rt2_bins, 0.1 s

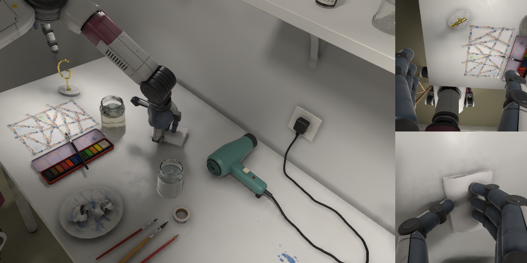R 695 -416 763, 25 11 -96, 87 42 27, 23, tips 0 -19 143, 23 23 147, 0 22 147, -23 22 147. L 525 -56 975, 0 0 -100, 0 -100 0, 126, tips 0 76 145, 23 -74 147, 0 -74 147, -23 -74 147. Camera 174 -947 1481, 58 45 -68, 69 -71 13

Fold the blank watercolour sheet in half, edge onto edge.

0 128 128 127 128 128 128 193 128 129 128 128 128 128 128 128 128 128 128 128 128 128 128 128 128 128 0 128 128 128 128 128 128 128 128 128 128 128 128
